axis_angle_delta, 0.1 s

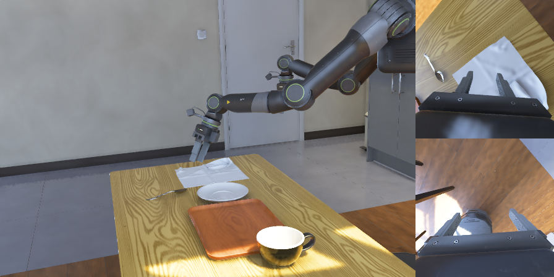R 597 -201 884, 0 0 -100, 0 -100 0, 110. L 690 428 814, 29 31 -91, 10 -95 -29, 52. Camera -158 1711 1271, 51 -82 -24, -86 -52 -6

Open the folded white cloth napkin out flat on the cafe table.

right position: 0.0 0.0 0.0; rotation: 0.39 -0.91 0.10 0.1
left position: -0.9 -2.3 0.1; rotation: -0.13 0.56 -0.82 16.8; gripper: 2.4
